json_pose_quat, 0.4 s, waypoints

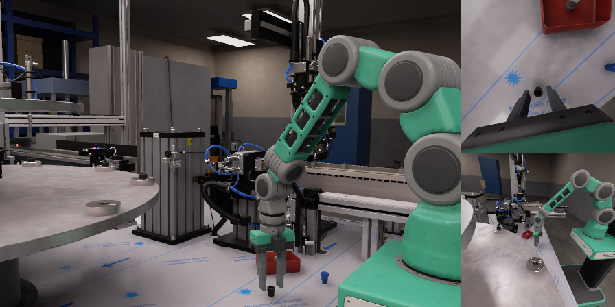R 482 -143 734, 0 0 -100, -54 -84 0, 40. Camera -23 734 1169, 59 -80 -9, -81 -59 1
{"arm": {"position": [0.482, -0.143, 0.734], "rotation": [0.000, 0.960, -0.281, 0.000], "gripper": 0.040}}

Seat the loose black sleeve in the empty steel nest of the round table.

{"arm": {"position": [0.482, -0.143, 0.727], "rotation": [0.001, 0.960, -0.281, 0.001], "gripper": 0.000}}
